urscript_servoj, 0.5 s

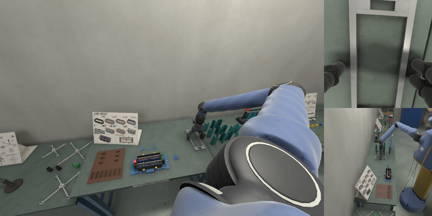R joints 96 92 -131 103 -55 -8 -142, 423 -747 17, 0 1 -100, -50 -86 0, 116, tips 0 -70 177, 15 69 178, -15 69 178. Torso joints 901. Base. Camera 120 -69 876, 61 -52 -60, -65 -76 0
servoj([1.6720, 1.6120, -2.2940, 1.7912, -0.9611, -0.1335, -2.4746])
rq_move(61)
set_thumb([0.000, -0.070, 0.177])
set_index([0.015, 0.069, 0.178])
set_middle([-0.015, 0.069, 0.178])
set_torso([0.901])
set_base([0.000, 0.000, 0.0000])

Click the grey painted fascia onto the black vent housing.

servoj([1.6302, 1.6117, -2.2611, 1.7932, -0.9459, -0.1399, -2.4742])
rq_move(72)
set_thumb([0.000, -0.063, 0.177])
set_index([0.015, 0.065, 0.178])
set_middle([-0.015, 0.065, 0.178])
set_torso([0.900])
set_base([0.000, 0.000, 0.0005])
